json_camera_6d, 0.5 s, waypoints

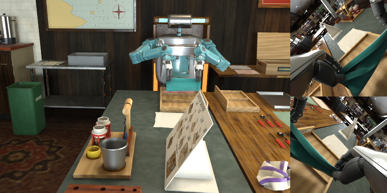R 168 -121 1918, -1 97 25, 1 25 -97, 1, tips 16 39 123, 22 54 125, 4 55 124. L 370 -117 1909, -1 97 26, 10 -26 96, 0, tips 16 -40 123, 22 -55 125, 4 -55 125. Base. Camera 601, 1 -96 -28
{"right": {"position": [0.168, -0.121, 1.918], "rotation": [1.000, 0.004, 0.007, 0.006, 0.252, -0.968], "gripper": 0.001, "thumb": [0.016, 0.039, 0.123], "index": [0.022, 0.054, 0.125], "middle": [0.004, 0.055, 0.124]}, "left": {"position": [0.370, -0.117, 1.909], "rotation": [-0.995, -0.034, 0.092, 0.098, -0.256, 0.962], "gripper": 0.000, "thumb": [0.016, -0.040, 0.123], "index": [0.022, -0.055, 0.125], "middle": [0.004, -0.055, 0.125]}, "base": [0.000, 0.000, 0.000]}

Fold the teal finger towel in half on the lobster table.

{"right": {"position": [0.163, -0.084, 1.883], "rotation": [1.000, 0.008, 0.004, 0.003, 0.113, -0.994], "gripper": 0.000, "thumb": [0.017, 0.049, 0.120], "index": [0.020, 0.047, 0.122], "middle": [0.004, 0.052, 0.123]}, "left": {"position": [0.364, -0.080, 1.873], "rotation": [-0.995, -0.035, 0.098, 0.101, -0.109, 0.989], "gripper": 0.000, "thumb": [0.017, -0.050, 0.120], "index": [0.021, -0.048, 0.122], "middle": [0.004, -0.052, 0.123]}, "base": [0.000, -0.001, 0.000]}
